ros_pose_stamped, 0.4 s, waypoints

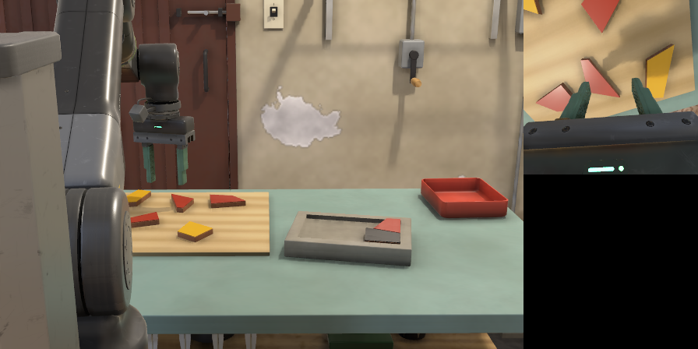R 758 11 69, -1 -1 -100, 29 96 -1, 57. Base. Camera -498 -186 436, 96 1 -28, 0 -100 -1
pose: {position: {x: 0.7582, y: 0.0113, z: 0.0690}, orientation: {x: -0.146, y: -0.989, z: 0.004, w: 0.003}}
gripper: {position: 0.0567}
base: {forward: 0.0000, left: 0.0000, turn_left: 0.000}

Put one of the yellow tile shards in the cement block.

pose: {position: {x: 0.7914, y: 0.0784, z: 0.0519}, orientation: {x: -0.146, y: -0.989, z: 0.002, w: 0.002}}
base: {forward: 0.0001, left: 0.0000, turn_left: 0.000}
